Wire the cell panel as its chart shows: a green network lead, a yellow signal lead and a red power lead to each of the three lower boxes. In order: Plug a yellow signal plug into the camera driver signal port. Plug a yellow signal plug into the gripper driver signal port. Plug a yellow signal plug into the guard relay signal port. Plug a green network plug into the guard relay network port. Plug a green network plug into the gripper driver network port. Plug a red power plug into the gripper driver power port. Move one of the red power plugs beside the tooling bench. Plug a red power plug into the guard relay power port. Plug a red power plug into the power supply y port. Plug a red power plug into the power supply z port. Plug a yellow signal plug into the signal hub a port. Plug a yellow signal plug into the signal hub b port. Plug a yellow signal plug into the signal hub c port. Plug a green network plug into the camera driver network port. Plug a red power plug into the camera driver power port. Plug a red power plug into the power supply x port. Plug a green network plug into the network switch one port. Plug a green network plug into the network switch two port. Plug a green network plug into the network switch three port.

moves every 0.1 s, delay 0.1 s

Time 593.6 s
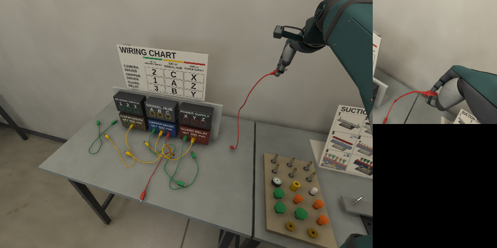C540 R577561383491597521537484591004t516533624i516559625m507545563e557537260 E517541

hold
hold
R496501496499499500500
R491501492497497499500
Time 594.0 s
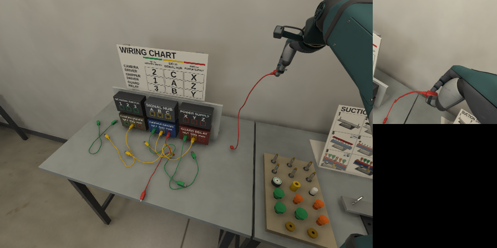C540 R577561382491597521537484592004t516533624i516559625m507545563e557537260 E517541

R486500487495495499500
R482499483494494498500
R477502479492491497500
R474505476491489496500t501511497i502490497
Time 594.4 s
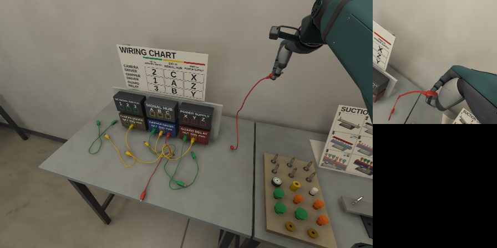C540 R571561376492599513530490595004t516533624i516559625m507545563e556536257 E517541

R475508478491488496500t501513496i502487496
R476510482492488496500t502515495i503485494
R478516487492487495500t502517494i503483493
R479523489493487495500t502520493i503481492
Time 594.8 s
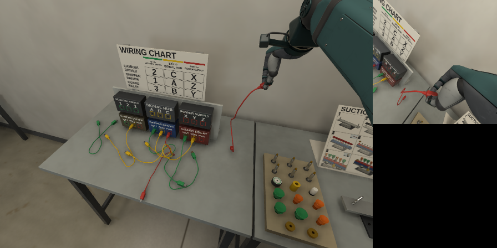C540 R561565367498600500513500599004t516534624i516559625m507545563e555536253 E517541

R481528492494487495500t501518494i502483494
R483531493494487495500t501511497i502490497
R484533493494487495500t500509497i501491497
R485534492495488495500
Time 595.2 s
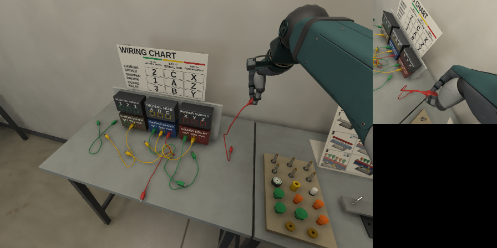C540 R555577363507599492494509599004t516534624i516559625m507545563e554536252 E517541

R485534489495488495500
R485534487495488496500t501511497i502490496
R484533486494488496500t501510497i502491497
R484532485493487496500
